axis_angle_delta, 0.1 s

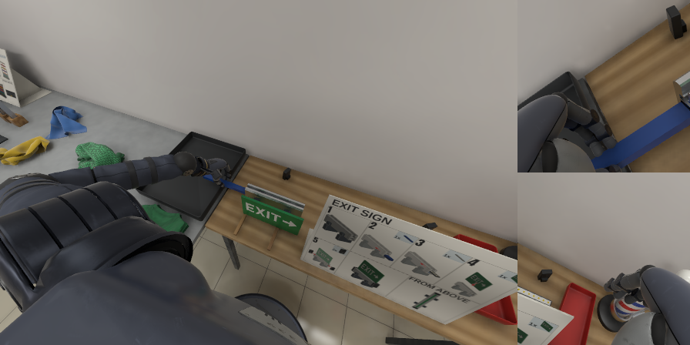R 459 -382 369, 0 0 -100, 100 0 0, 96, tips 15 -12 123, 21 106 124, 4 106 125, -13 107 122, -28 104 102. L 420 413 60, 2 -14 -99, -100 -10 0, 14, tips 15 -31 124, 23 -61 126, 6 -59 125, -10 -43 56, -22 -42 51. Base. Head 34 52. Camera 113 42 706, 51 34 -79, 56 -83 0

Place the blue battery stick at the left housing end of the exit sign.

right position: 0.0 0.0 0.0
left position: 0.1 -0.7 0.1; rotation: -0.89 -0.19 -0.41 0.2; gripper: 0.0; thumb: 0.2 -3.0 -1.3; index: -0.2 1.3 -0.5; middle: -0.1 1.5 -0.7; ring: 0.0 0.0 0.0; little: 0.0 0.0 0.0
base: 0.0 0.0 0.0
